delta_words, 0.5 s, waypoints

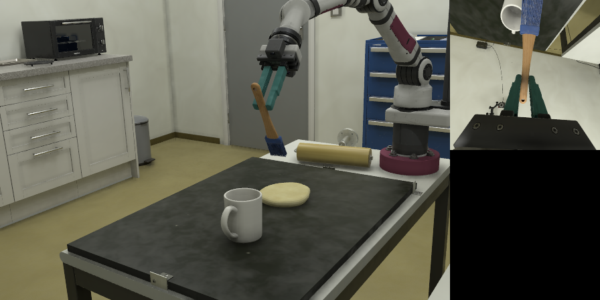R 68 189 993, -34 67 -66, 89 0 -46, 16. Camera 479, -1 27 96, 100 4 0

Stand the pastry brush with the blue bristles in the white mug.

R left 68 down 24 near 42 tipnear 9 ccw 5 tipleft 5 close 16
